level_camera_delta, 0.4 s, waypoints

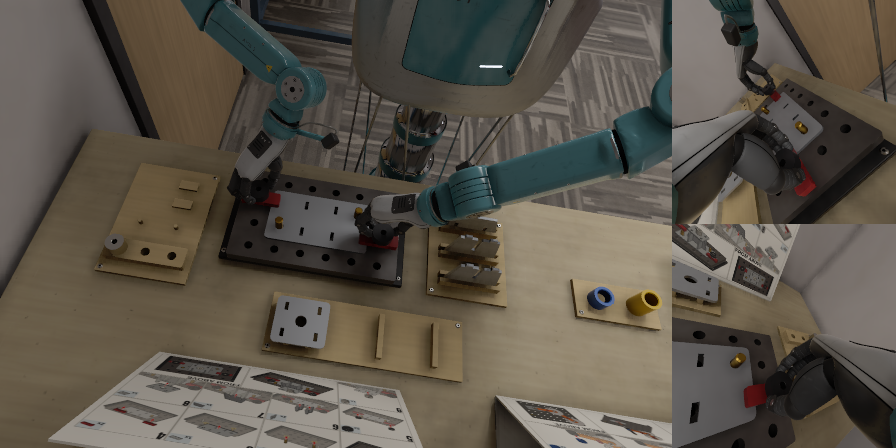R -79 724 470, 0 100 0, -79 0 -62, 33, tips 14 23 124, 22 70 125, 4 72 125. L 160 728 395, 0 100 0, 98 0 -18, 30, tips 20 -24 124, 24 -67 125, 7 -71 125. Base. Camera 800, 8 87 48, 100 -10 0

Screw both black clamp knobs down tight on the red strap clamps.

R499501502501502500503t500498500i500501500m500501500 L500499497499501500502t500501500i500499500m500499500 B500500500
